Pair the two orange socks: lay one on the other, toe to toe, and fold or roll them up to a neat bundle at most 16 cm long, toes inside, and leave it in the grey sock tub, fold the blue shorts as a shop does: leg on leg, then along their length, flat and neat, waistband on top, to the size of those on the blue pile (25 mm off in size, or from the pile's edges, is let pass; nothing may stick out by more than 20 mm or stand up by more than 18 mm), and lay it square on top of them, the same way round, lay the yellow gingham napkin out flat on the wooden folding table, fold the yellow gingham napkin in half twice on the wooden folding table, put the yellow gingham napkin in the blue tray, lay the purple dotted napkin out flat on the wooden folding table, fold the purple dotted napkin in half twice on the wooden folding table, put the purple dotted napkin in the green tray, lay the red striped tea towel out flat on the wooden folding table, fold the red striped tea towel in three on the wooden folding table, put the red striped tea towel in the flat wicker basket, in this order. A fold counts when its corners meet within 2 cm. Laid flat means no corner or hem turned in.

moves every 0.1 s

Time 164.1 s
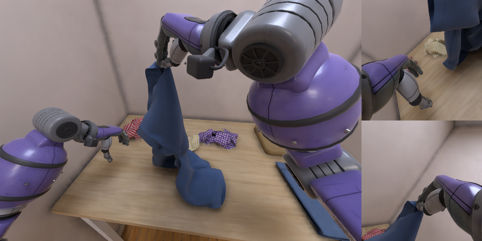C535 R491516329456568558459427555000t518545622i523550624m506553625r490543556e571558289 L441594333500600500467500405070t515496624i521411626m504410625r487410621e402586255 E506535

R508523495497500497500
R512521496497500497500
R515520496497500498500
R518519496497500498500
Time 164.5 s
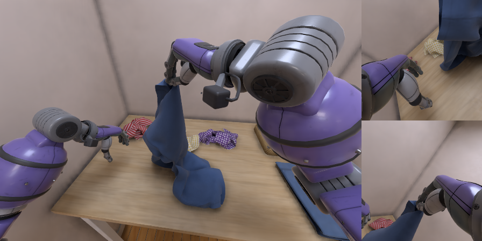C535 R496526327458572555457431558000t518545622i523550624m506553625r490543556e576563284 L441594333500600500467500406070t515496624i521411626m504410625r487410621e402586255 E506535

R519518495497500498500
R520517496497500498500
R521517496497500498500
R521517496497500497500
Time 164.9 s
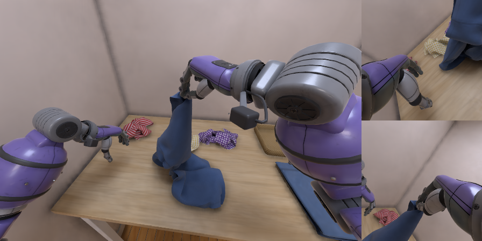C535 R505533325461576552455435560000t518545622i523551624m506553625r490543556e585568278 L441594333500600500467500406070t515496624i521411626m504410625r487410621e402586255 E506535

R520517496497500497500
R520518497497500498500
R520517496497500498500
R521516496497500498500
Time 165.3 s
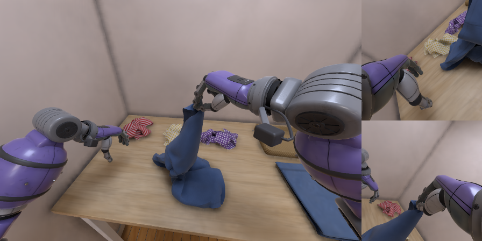C535 R514541323463579549453439563000t518545622i523551624m506553625r490543556e593571270 L441594333500600500467500406070t515496624i521411626m504410625r487410621e402586255 E506535

R521515496497500498500
R522515496497500498500
R522515496497500498500
R523514496497500498500
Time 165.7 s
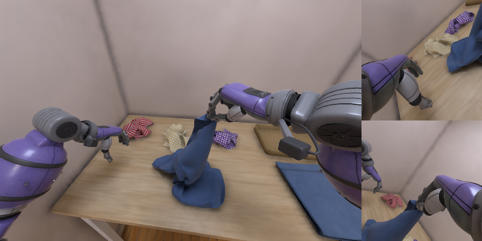C535 R523548321466582546451443566000t518545622i523551624m506553625r490543556e601572260 L441594333500600500467500406070t515496624i521411626m504410625r487410621e402586255 E506535

R523514496497500498500
R523514496497500498500
R523515497497500498500
R523514497497500498500
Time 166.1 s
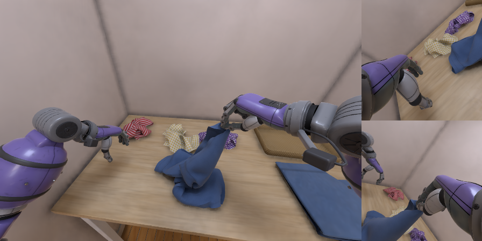C535 R534554320468585542449447568000t518545622i523551624m506553625r490543556e609572250 L441594333500600500467500406070t515496624i521411626m504410625r487410621e402586255 E506535

R522514496498500498500
R517511496498500498500
R512508497
R506504499499500499500
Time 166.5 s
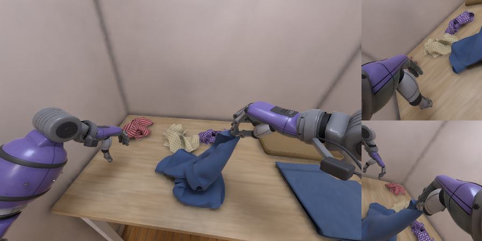C535 R540558318470586540448450569000t518545622i523551624m506553625r490543556e614570241 L441594333500600500467500406070t515496624i521411626m504410625r487410621e402586255 E506535

hold
hold
hold
R501500500
E500508
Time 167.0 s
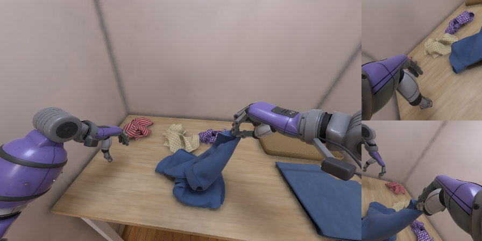C535 R541559318470587540448450569000t518545622i523551624m506553625r490543556e614570240 L441594333500600500467500405070t515496624i521411626m504410625r487410621e402586255 E506536

R500500500 E500529
E500553
E500565
E500554
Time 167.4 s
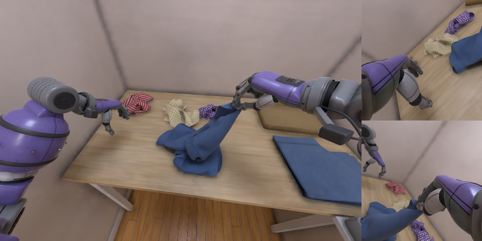C547 R541554320470587540448450569000t518545622i523551624m506553625r490543556e614565243 L441590335500600500467500406070t515496624i521411626m504410625r487410621e402581258 E506547

hold
hold
hold
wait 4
Lt500501500i500499500
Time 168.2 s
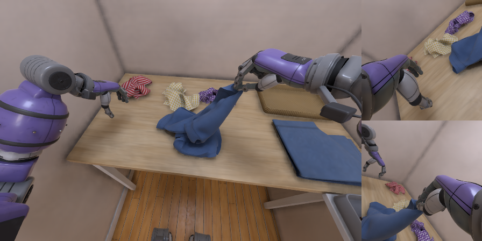C551 R540553322470587540448450569000t518545622i523551624m506553625r490543556e614564244 L441588336500600500467500406070t515496624i521411626m504410625r487410621e402580259 E506552

Lt500505500i501494500m500497500r500509499
Lt500510500i502488500m501491501r501528490
Lt500514499i502489499m502487500r502544467
Lt501511499i502491499m502487500r502537454
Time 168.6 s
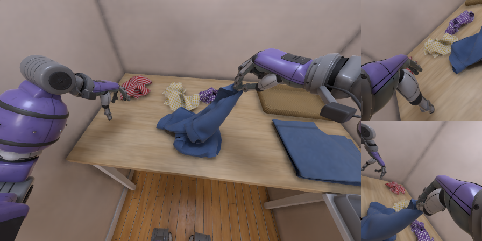C551 R540553322470587540448450569000t518545622i523551624m506553625r490543556e614564244 L441588336500600500467500406095t515509624i523399625m506399626r488451597e402580259 E506552

Li501495499r502518462
Lr501504482
Lr501501493
Lm500501500r500500495
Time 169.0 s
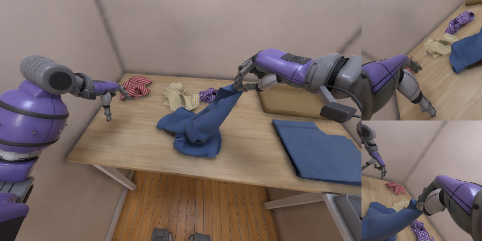C551 R540553322470587540448450569000t518545622i523551624m506553625r490543556e614564244 L441588336500600500467500406096t515512623i523394624m506394626r490460569e402580259 E506552

L505503501t500495501i500506501m500506500
L512508502501501500500t500489501i500511501m500512500
L521514503501502500500t500489501i500512501m500511500
L529519504501503499500t500488500i500511500m500511500
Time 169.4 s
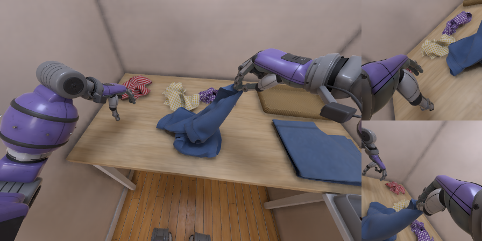C551 R541553322470587540448450569000t518545622i523551624m506553625r490543556e614564244 L447592337500600501465501406079t515500625i523407626m506406626r490460566e404582259 E506552

L534521505502504499500t500488500i500511500m500511500
L535522506502504499500t500488500i500510500m500512500
L535523506502504499500t500489500i500510500m500512500
L535524505502504499500t500495500i500501500m500502500
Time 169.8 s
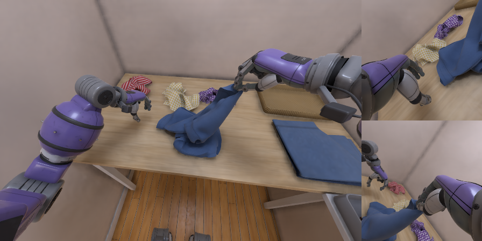C551 R540553322470587540448450569000t518545622i523551624m506553625r490543556e614564244 L462602340502600503460504408051t515486625i523420626m506421626r490460566e412587261 E506552

L531523504502503500500t500486498i500506499m500505498r500499498
L527521504501502500500t500498500i500503500m500503500r500499500
L521519503501501500500t500495499i500505499m500506499
L517520501t500504501i501500500m500500501r500500501
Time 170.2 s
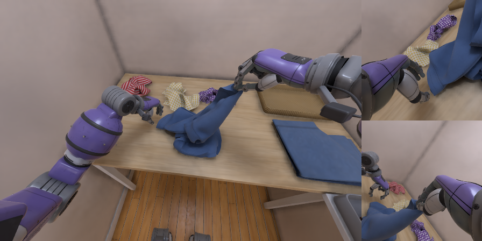C551 R540553322470587540448450569000t518545622i523551624m506553625r490543556e614564244 L473611341502600505458505410040t515480624i523425625m506425625r490459566e420591262 E506552

L512518500i500499500m500499500
L508516500
L505514500
L502512500
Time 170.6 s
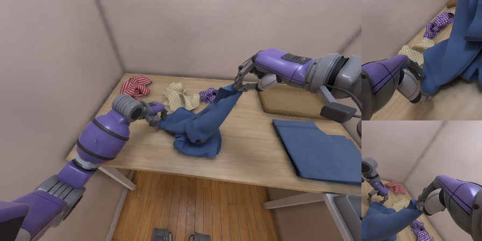C551 R540553322470587540448450569000t518545622i523551624m506553625r490543556e614564244 L476618341502600505458505410045t515483625i523423625m506423625r490459566e423593260 E506552

L500511499
L500510500
L500510500
L500510500
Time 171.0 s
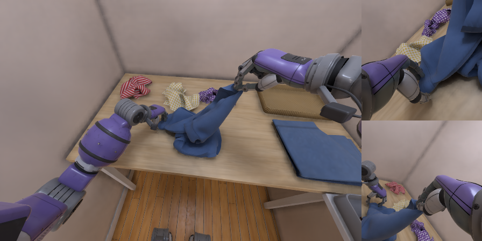C551 R540553322470587540448450569000t518545622i523551624m506553625r490543556e614564244 L476622341502600505458505410045t515483625i523423625m506423625r490459566e423594259 E506552

L500509500
L500507500
hold
L500502500
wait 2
Lm500500501
Lt500496499i501503500m500503500
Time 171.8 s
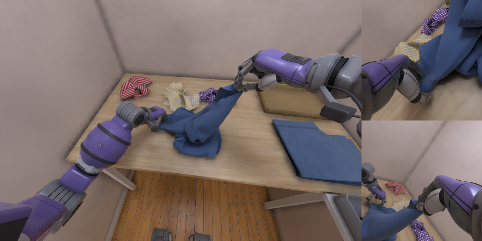C551 R540553322470587540448450569000t518545622i523551624m506553625r490543556e614564244 L476624342502600505458506410045t515483625i523423625m506423625r490459566e423595258 E506552

L500502501t500490500i500508500m500508500
L501502502t500488500i500512500m500512500
L501501502t500489500i500512500m500512500
L501502502t500490500i500512500m500512500
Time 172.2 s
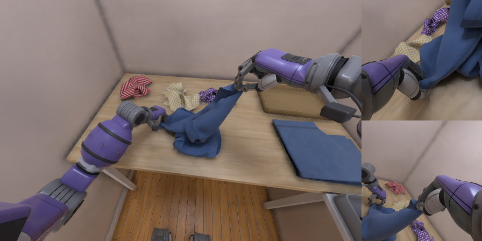C551 R540553322470587540448450569000t518545622i523551624m506553625r490543556e614564244 L476624343502600505458506410023t515471625i524434626m506434625r490459566e424595258 E506552

L501502502t500493498i499504499m500504499
L501502502t502479493i498510497m499510496r500500498
Lt503469486i498516494m499515493r500500497
Lt503472486i498515494m499514493r500500497
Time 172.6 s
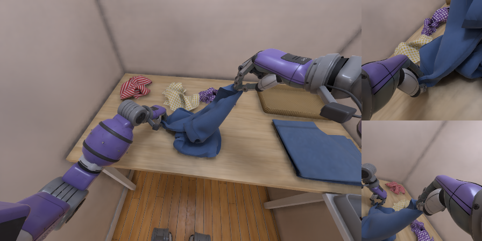C551 R540553322470587540448450569000t518545622i523551624m506553625r490543556e614564244 L477624343502600505458506410000t517457621i523442624m506444623r490459564e424595259 E506552

Lt502478489i498513495r500500497
Lt502481491i498511496m500510496r500500497
Lt501484493i498510497m500508497
Lt501486494i499510497m500507497r500499497
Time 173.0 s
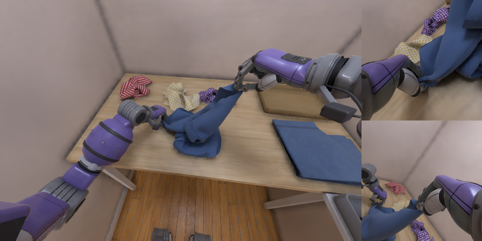C551 R540553322470587540448450569000t518545622i523551624m506553625r490543556e614564244 L477624343502600505458505410000t517456621i523442624m506445623r490459560e424595259 E506552

hold
L500501500m500508497r500499497
L500500500
L500499500t500485494r500499498
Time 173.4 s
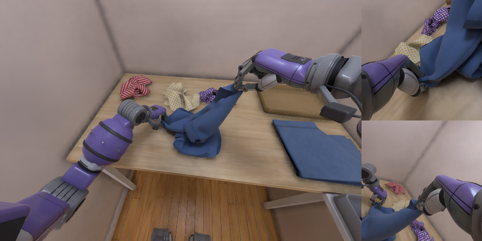C551 R540553322470587540448450569000t518545622i523551624m506553625r490543556e614564244 L477624343502600505458505410000t517457622i524443625m507445624r490458557e424594259 E506552

hold
hold
Lt500484493i498510496m499508496
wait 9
R500499500 L500497499
L499493499501500499500
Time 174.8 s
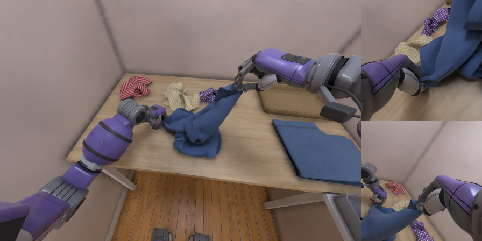C551 R541552322470587540448450569000t518545622i523551624m506553625r490543556e614564244 L477624343502600505458505410000t517457622i524443625m507445624r490457556e424594259 E506552

R500498500 L499489499
R500497500 L499486498501500499500
R500497500 L498484499502500499500
R500497500 L498483499
